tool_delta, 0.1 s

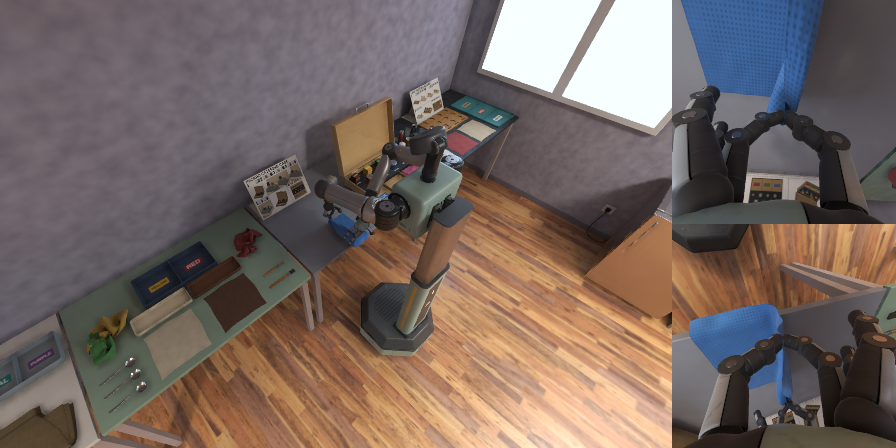R 111 1501 1184, -33 94 -9, -71 -31 -64, 0, tips 0 -8 143, 23 77 145, 0 4 144, -23 78 145. L -55 1516 1371, -5 100 5, -73 0 -69, 0, tips 0 8 143, 23 -77 145, 0 -5 144, -23 -77 145. Base. Camera 1618, -1 76 65, 100 1 0

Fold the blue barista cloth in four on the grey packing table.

R500481502500499500500t500516491i500501500m500476485r500500500 L501489508500499500500t500485492i500500500m500524485r500500500
